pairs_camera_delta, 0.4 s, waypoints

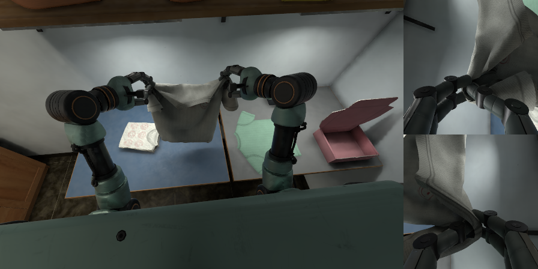R 77 -180 532, -54 -35 77, -6 -89 -44, 0, tips 0 -2 141, 12 7 145, -12 9 145. L -171 -157 518, 40 -43 81, 6 89 44, 0, tips 0 3 142, 12 -7 145, -12 -7 145. Base. Camera 1630, 0 -49 -87

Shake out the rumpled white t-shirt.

R: position x=+6 y=+37 z=+25 rotation rx=-6.7 ry=+0.8 rz=-0.1 thumb thumb_x=+0 thumb_y=+16 thumb_z=-9 index index_x=+0 index_y=-14 index_z=-7 middle middle_x=+0 middle_y=-17 middle_z=-7 | L: position x=+2 y=+37 z=+25 rotation rx=-7.1 ry=-0.1 rz=-0.7 thumb thumb_x=+0 thumb_y=-16 thumb_z=-9 index index_x=+0 index_y=+15 index_z=-7 middle middle_x=+0 middle_y=+16 middle_z=-8 | base forward=+0 left=+0 turn_left=+0.0
